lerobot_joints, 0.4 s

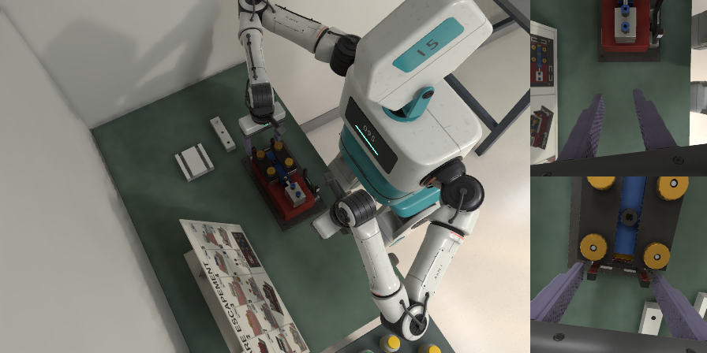R joints 96 63 -94 134 92 -89 -20, 327 -235 911, 0 0 -100, 100 0 0, 92. L joints 70 33 -40 128 -82 115 -172, 334 106 1034, 4 -27 -96, -99 -15 0, 40. Torso joints 338. Base. Camera 632 372 2118, -19 -38 -91, -88 48 -1
{"right_j1.pos": 95.5, "right_j2.pos": 63.3, "right_j3.pos": -94.5, "right_j4.pos": 133.5, "right_j5.pos": 92.1, "right_j6.pos": -88.7, "right_j7.pos": -20.1, "right_grip.pos": 72, "left_j1.pos": 69.6, "left_j2.pos": 33.5, "left_j3.pos": -39.7, "left_j4.pos": 127.7, "left_j5.pos": -82.5, "left_j6.pos": 114.9, "left_j7.pos": -172.4, "left_grip.pos": 31, "t1.pos": 338.2, "forward.pos": 0.0, "left.pos": 0.0, "turn_left.pos": 0.0}

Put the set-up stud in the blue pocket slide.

{"right_j1.pos": 98.5, "right_j2.pos": 63.4, "right_j3.pos": -91.4, "right_j4.pos": 133.0, "right_j5.pos": 97.0, "right_j6.pos": -92.0, "right_j7.pos": -20.6, "right_grip.pos": 72, "left_j1.pos": 69.6, "left_j2.pos": 33.5, "left_j3.pos": -39.7, "left_j4.pos": 127.7, "left_j5.pos": -82.5, "left_j6.pos": 114.9, "left_j7.pos": -172.4, "left_grip.pos": 31, "t1.pos": 338.2, "forward.pos": 0.1, "left.pos": 0.0, "turn_left.pos": 0.0}
